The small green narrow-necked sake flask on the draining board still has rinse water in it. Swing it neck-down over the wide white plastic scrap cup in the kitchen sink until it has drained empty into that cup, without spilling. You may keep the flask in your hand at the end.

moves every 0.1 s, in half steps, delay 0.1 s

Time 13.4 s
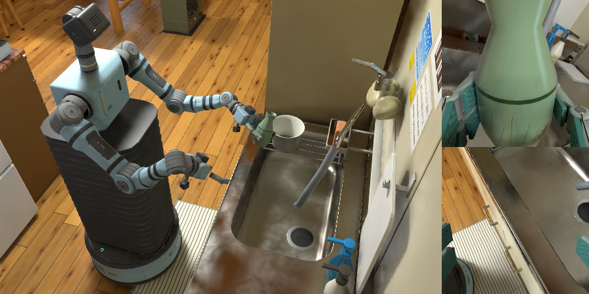C545 R489768490549572548569500428120e416764479 L538772540561517422436452439065e447776602

L552492547480474523500
L545496538483478518500
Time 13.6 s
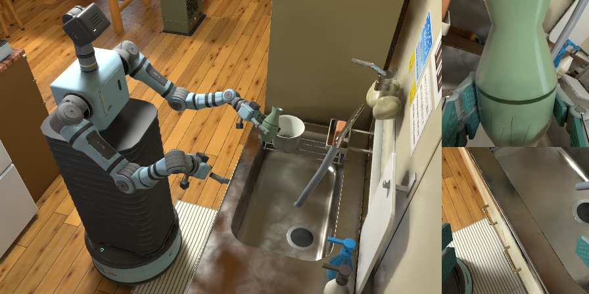C545 R489768490550573548569500428120e416764479 L544770545566517427446443438065e449774603

L534498529485482513500
L520500519490488509500
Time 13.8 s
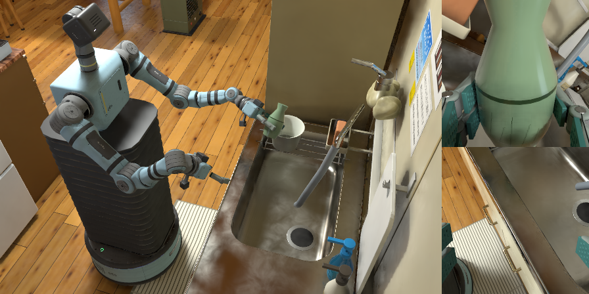C545 R489768490550573548569500428120e416764479 L549770550570517431455435439066e451772604

L507500510
L501500502
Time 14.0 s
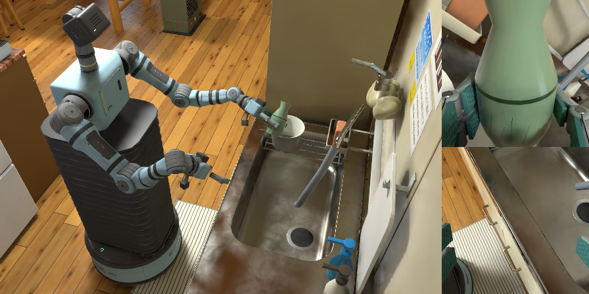C545 R489768490550573548569500428120e416764479 L552770552573517433461431440066e452771604

L500498500500498500500
hold
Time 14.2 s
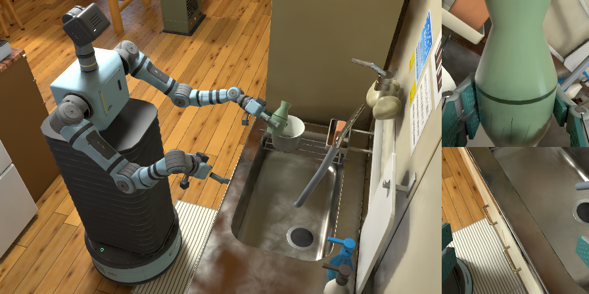C545 R489768490550573548569500428120e416764479 L552770552573517434461430439066e452771605

hold
hold
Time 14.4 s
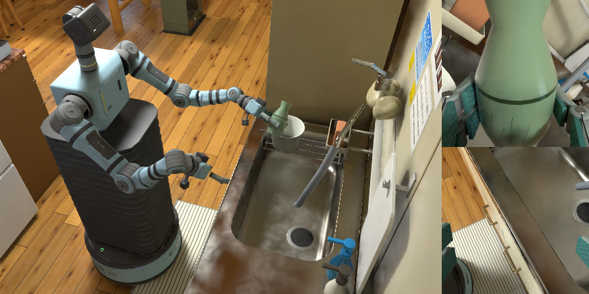C545 R489768490550573548569500428120e416764479 L552770552573517434462430439066e452771604

hold
L497498499
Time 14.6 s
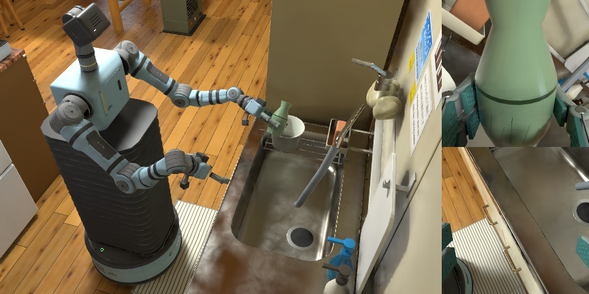C545 R489768490550573548569500428120e416764479 L552770552573517434462430439066e452771604

hold
hold
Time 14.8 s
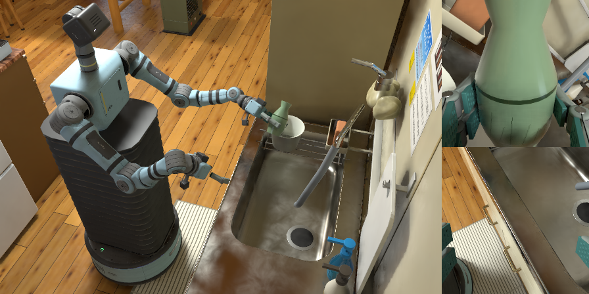C545 R489768490550573548569500428120e416764479 L552770552573517434462430439066e452771604

L498498501
hold
